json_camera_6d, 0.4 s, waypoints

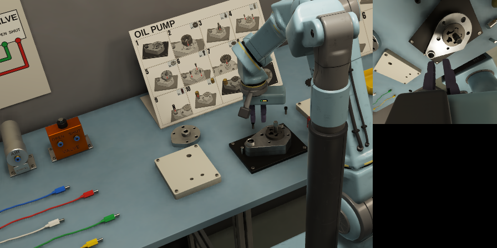R 180 -18 1375, 12 78 62, 98 -1 -18, 15. Camera 972, -12 -78 -61
{"arm": {"position": [0.180, -0.018, 1.375], "rotation": [0.128, -0.631, 0.765, 0.984, -0.015, -0.177], "gripper": 0.015}}

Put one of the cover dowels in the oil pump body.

{"arm": {"position": [0.153, -0.011, 1.373], "rotation": [0.777, -0.465, 0.425, 0.617, 0.425, -0.662], "gripper": 0.015}}
